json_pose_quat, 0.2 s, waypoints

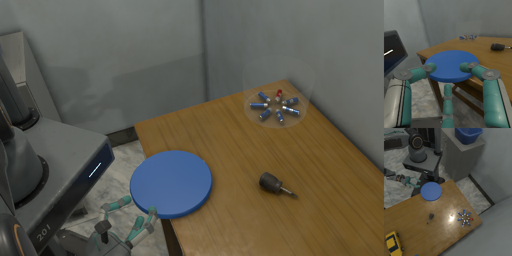R 311 80 49, 1 99 -12, 81 -8 -58, 52, tips 0 -34 147, 29 17 146, -29 17 147. Camera 647 -263 703, -35 65 -68, 91 41 -7
{"arm": {"position": [0.311, 0.080, 0.049], "rotation": [0.589, -0.668, -0.339, -0.305], "gripper": 0.052, "thumb": [0.000, -0.034, 0.147], "index": [0.029, 0.017, 0.146], "middle": [-0.029, 0.017, 0.147]}}

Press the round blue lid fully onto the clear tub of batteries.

{"arm": {"position": [0.312, 0.091, 0.018], "rotation": [0.607, -0.653, -0.315, -0.326], "index": [0.030, 0.017, 0.147]}}
